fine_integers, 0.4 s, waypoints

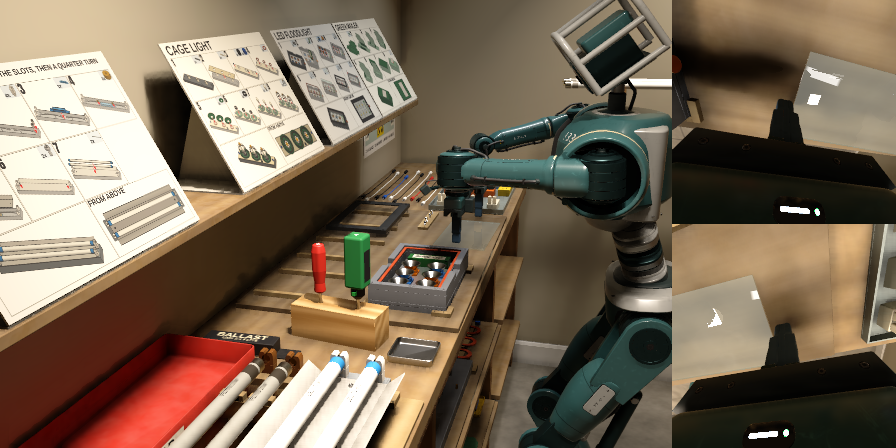R 392 -430 37, 2 0 -100, -2 -100 0, 0. L 404 -133 48, -1 0 -100, -3 -100 0, 0. Base. Camera 52 1794 675, 32 -90 -29, -94 -33 -2
39207,-42990,3750,-31375,379,-253,0,40357,-13265,4761,-31370,478,109,0,0,0,0

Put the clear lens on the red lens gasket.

39208,-42950,3768,-31376,376,-251,0,40430,-13347,4127,-31420,520,65,0,2,24,2
